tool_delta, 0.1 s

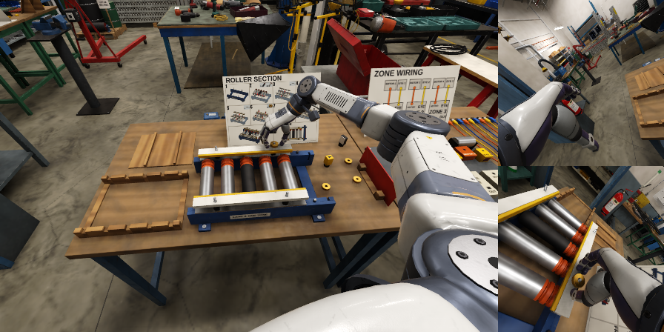R 94 515 607, 0 100 0, -100 0 -9, 39, tips 15 20 125, 24 74 126, 6 73 125, -10 40 66, -21 39 60. L -530 165 88, -19 91 38, 41 42 -81, 96, tips 15 12 123, 21 -106 124, 4 -106 125, -13 -107 122, -28 -104 102. Base. Camera 649, 0 72 69, 100 0 0

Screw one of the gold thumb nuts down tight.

R500500500500500500493t500506500i500494500m500495500l500500499 L500500500 B500500500
